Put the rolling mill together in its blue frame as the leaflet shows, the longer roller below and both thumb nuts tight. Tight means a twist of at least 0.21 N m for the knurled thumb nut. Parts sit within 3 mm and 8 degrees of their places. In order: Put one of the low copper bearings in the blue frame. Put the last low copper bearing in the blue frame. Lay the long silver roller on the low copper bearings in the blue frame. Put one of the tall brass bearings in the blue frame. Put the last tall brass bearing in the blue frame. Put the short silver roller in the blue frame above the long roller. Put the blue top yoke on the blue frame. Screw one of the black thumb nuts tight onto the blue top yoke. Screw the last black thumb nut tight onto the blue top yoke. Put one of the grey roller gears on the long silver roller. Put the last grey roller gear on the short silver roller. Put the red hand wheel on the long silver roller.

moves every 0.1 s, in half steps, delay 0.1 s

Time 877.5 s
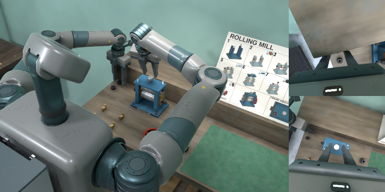C540 R515704533517593534590500457043e558653446 L475749577500600500576500434052e404664530

hold
hold
hold
L500478496
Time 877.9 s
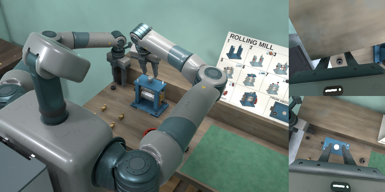C540 R515703533517593534590500457043e558652446 L475751577500600500576500435052e404664530

L502458496
L502446498
L502450496
L500466498
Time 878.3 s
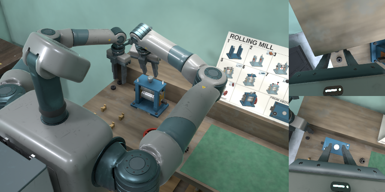C540 R515703533517593534590500457043e558652446 L475745577500600500576500434052e403662530

hold
hold
hold
hold
L498520496
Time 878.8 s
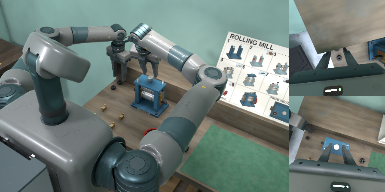C540 R515704533517593534590500457043e558652446 L475742577500600500576500435052e403660530

L496542496500498500500
L498552496
L500546496
L502528496
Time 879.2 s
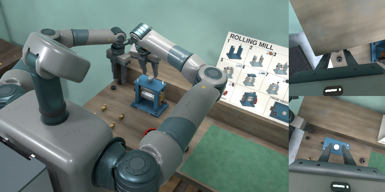C540 R515703533517593534590500457043e558652446 L475746577500600500576500435052e404663530

hold
hold
L498498496
hold
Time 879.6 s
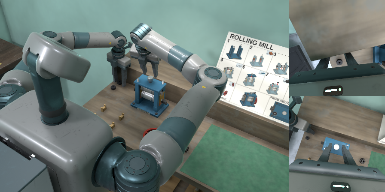C540 R515703533517593534590500457043e558652446 L475751577500600500576500435052e404665530

hold
L500478496
L500458496
L500446496
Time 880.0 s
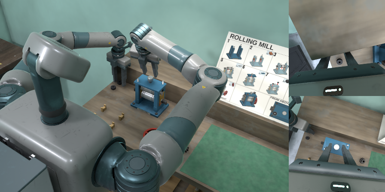C540 R515704533517593534590500457043e558652446 L475750577500600500576500435052e404664530

L498450496
L498466496
hold
hold
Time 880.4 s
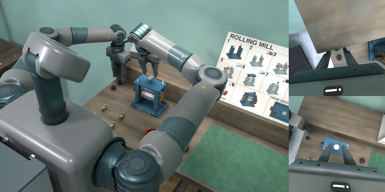C540 R515703533517593534590500457043e558652446 L475743577500600500576500435052e403660530

hold
L500520498500502500500
L500540500
L500552498
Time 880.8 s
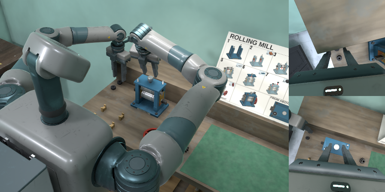C540 R515703533517593534590500457043e558652446 L475743577500600500576500435052e403660530

L500544498
L500528496
hold
hold
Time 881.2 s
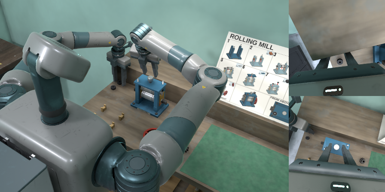C540 R515704533517593534590500457043e558652446 L475750578500600500576500434052e404664530

hold
L498478496
L498458496
L500446496
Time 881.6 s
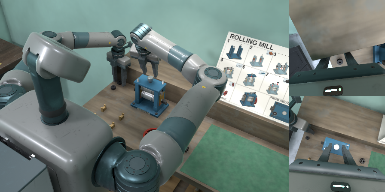C540 R515704533517593534590500457043e558652446 L475750578500600500576500434052e404665530

L500450494
L500468494
L500482496
hold
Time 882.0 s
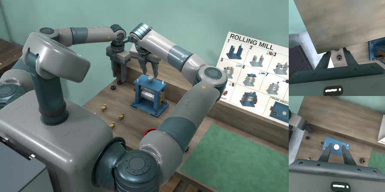C540 R515703533517593534590500457043e558652446 L475743577500600500576500434052e403661530

hold
hold
L500520498
L500542498
L500552498
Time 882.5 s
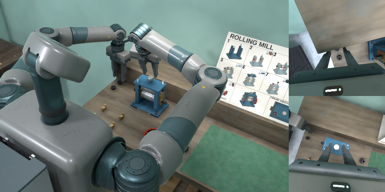C540 R515703533517593534590500457043e558652446 L475742577500600500576500435052e403661530

L500544498
L500528498
hold
L500502496
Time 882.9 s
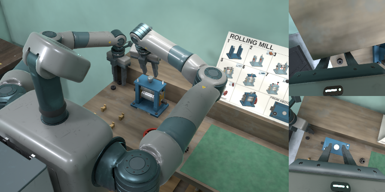C540 R515704533517593534590500457043e558652446 L475750578500600499576500434052e404665530

hold
hold
hold
L498478498
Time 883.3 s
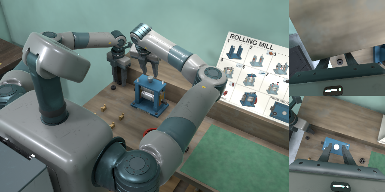C540 R515703533517593534590500457043e558652446 L475751578500600500576500434052e404665530

L498458498
L498446496
L498450494
L498468494
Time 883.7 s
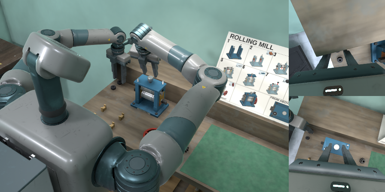C540 R515703533517593534590500457043e558652446 L474745578500600500576500435052e403663530

hold
L500494496500498500500
hold
hold
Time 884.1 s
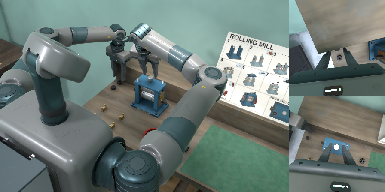C540 R515703533517593534590500457043e558652446 L474742578500600500576500435052e403661530

hold
L500520496
L500540496e526524497
L500550496e530528497
L502542496
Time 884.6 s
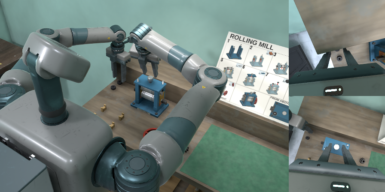C540 R515703533517593534590500457043e558652446 L474745577500600500576500435052e403662530

L502526496
hold
L500504496
hold
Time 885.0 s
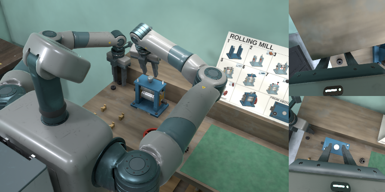C540 R515703533517593534590500457043e558652446 L475750577500600500576500435052e404664530

hold
hold
L500478496
L500458496
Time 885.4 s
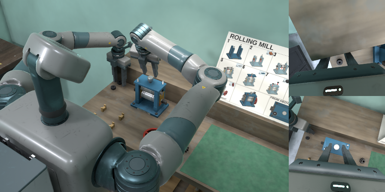C540 R515703533517593534590500457043e558653446 L475751577500600500576500435052e404664530

L500446496
L500452496502502500500
L500466496
hold
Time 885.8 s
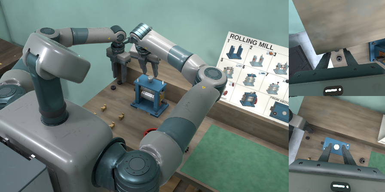C540 R515703533517593534590500457043e558653446 L475743577500600500576500435052e403661530

hold
hold
hold
L500520496
L500540496
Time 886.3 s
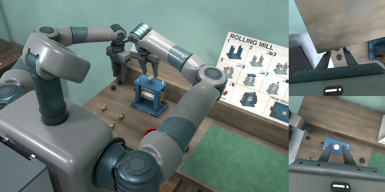C540 R515703533517593534590500457043e558653446 L475742577500600501576500434052e403660530

L498552496
L498546496
L498528496500498500500
hold
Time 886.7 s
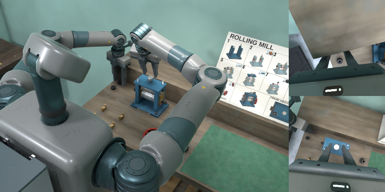C540 R515704533517593534590500457043e558653446 L475750577500600500576500435052e404663530

hold
hold
hold
L500478498
L500458498
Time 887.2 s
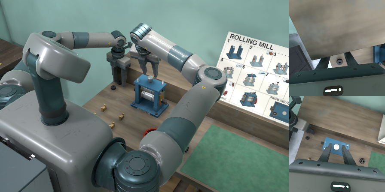C540 R515703533517593534590500457043e558653446 L475751577500600500576500435052e404664530

L500446500
L500450498500502500500
L498466498
hold
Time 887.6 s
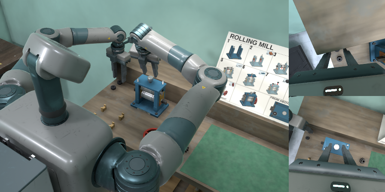C540 R515703533517593534590500457043e558653446 L475744578500600500576500435052e403661530

hold
hold
L500520496
L500540494
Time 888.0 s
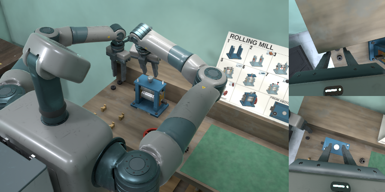C540 R515703533517593534590500457043e558653446 L475742578500600500576500434052e403660530

L498550494
L498544494
L498526496500500500500
hold
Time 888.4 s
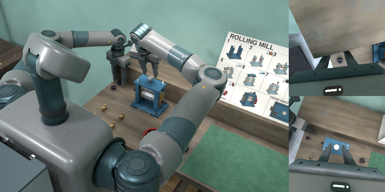C540 R515704533517593534590500457043e558653446 L474750577500600500576500435052e403664530

hold
L500500496
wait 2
L500478496
L502460496
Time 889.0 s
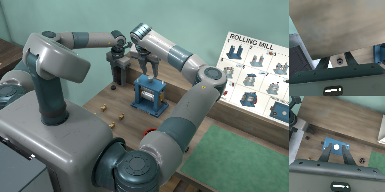C540 R515703533517593534590500457043e558653446 L474751577500600500576500435052e404665530

L502448498
L502452496
L500466498
hold
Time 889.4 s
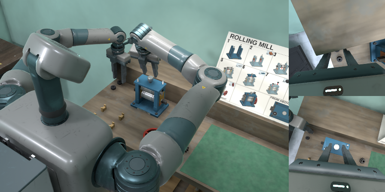C540 R515703533517593534590500457043e558653446 L475745577500600500576500435052e403661530

hold
hold
hold
L500520496
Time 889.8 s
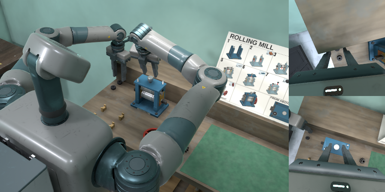C540 R515703533517593534590500457043e558653446 L475742578500600500576500435052e403660530

L500542496
L500552496
L500544496
L500526496
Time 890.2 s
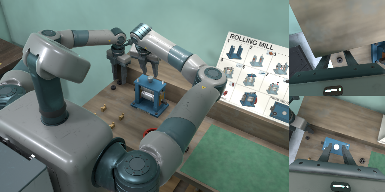C540 R515703533517593534590500457043e558653446 L475747578500600500576500435052e404663530

hold
L498502496
hold
hold
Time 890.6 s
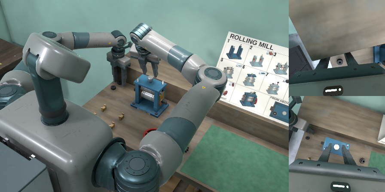C540 R515703533517593534590500457043e558653446 L475751577500600500576500435052e404665530

hold
L500478496
L502458494
L502446494500498500500
L500452494
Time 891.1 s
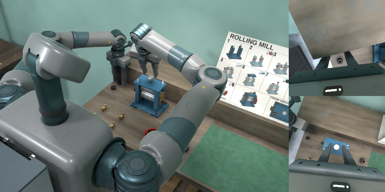C540 R515704533517593534590500457043e558653446 L475748578500600500576500435052e404664530

L498468494
hold
hold
hold
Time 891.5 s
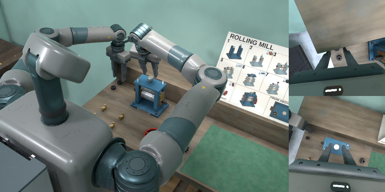C540 R515703533517593534590500457043e558653446 L475742577500600500576500435052e403661530

L498518498
L498538500e528522497
L498550498500502500500
L498544498
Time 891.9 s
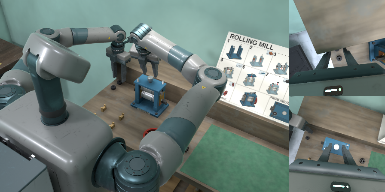C540 R515703533517593534590500457043e558652446 L474745577500600500576500435052e403662530

L498528496
hold
hold
hold
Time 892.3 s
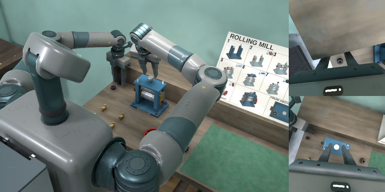C540 R515704533517593534590500457043e558652446 L474750577500600499576500435052e404664530

hold
L500478496
L502460496
L502450498
L502456496
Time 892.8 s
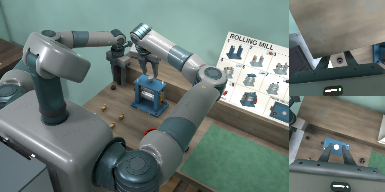C540 R515704533517593534590500457043e558652446 L474748577500600500576500435052e403663530

L502470498
hold
L500494496
hold
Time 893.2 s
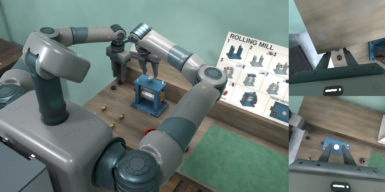C540 R515703533517593534590500457043e558652446 L475743578500600500576500435052e403660530

hold
hold
L498520496
L498540496
L498550496
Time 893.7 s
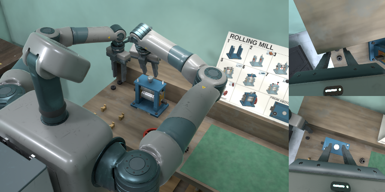C540 R515703533517593534590500457043e558652446 L475743577500600500576500435052e403660530

L500542496
L500524496502498500500
hold
hold
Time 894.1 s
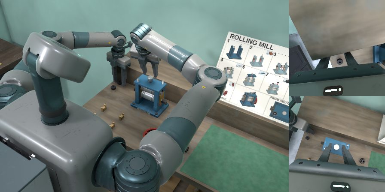C540 R515704533517593534590500457043e558652446 L475751577500600500576500435052e404664530

hold
L500478496
L500460496
L502446496
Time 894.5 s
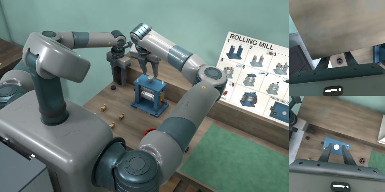C540 R515704533517593534590500457043e558652446 L475750577500600500576500435052e404664530

L502452496
L502466496
hold
hold
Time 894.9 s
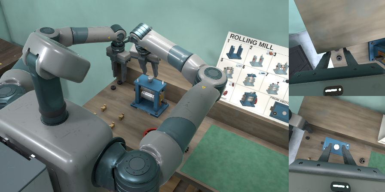C540 R515703533517593534590500457043e558652446 L475742577500600500576500435052e403660530

hold
L498520498500502500500
L496542498
L496552496
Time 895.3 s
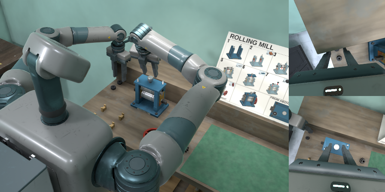C540 R515703533517593534590500457043e558652446 L475743577500600500576500435052e403660530

L498546496
L498528496
hold
L500502496
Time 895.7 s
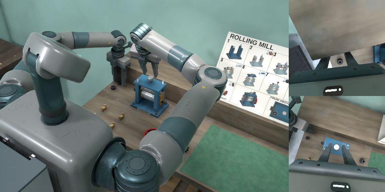C540 R515704533517593534590500457043e558652446 L474751577500600500576500435052e404665530

hold
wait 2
L500478496
L498460496
L500446498
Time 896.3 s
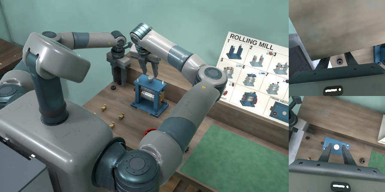C540 R515703533517593534590500457043e558652446 L475751577500600500576500435052e404665530

L500450496
L502466496
hold
L500494498
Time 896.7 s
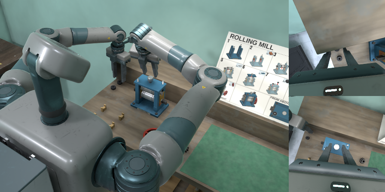C540 R515703533517593534590500457043e558652446 L475743577500600500576500434052e403661530

hold
hold
hold
L500520496
L500538496
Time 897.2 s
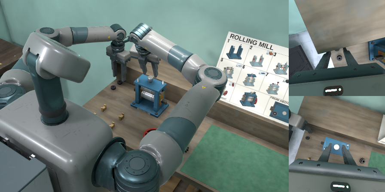C540 R515703533517593534590500457043e558652446 L475742578500600500576500435052e403660530

L500550496
L502542496
L500528496
hold
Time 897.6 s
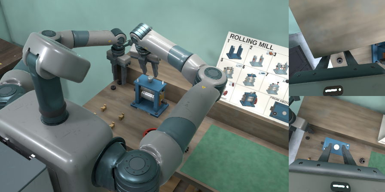C540 R515704533517593534590500457043e558652446 L475749578500600500576500435052e404664530

hold
hold
hold
L500478496
L502460496
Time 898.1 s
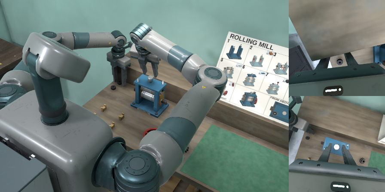C540 R515703533517593534590500457043e558652446 L475751578500600500576500435052e404665530

L502446496
L500450494
L500466494
hold
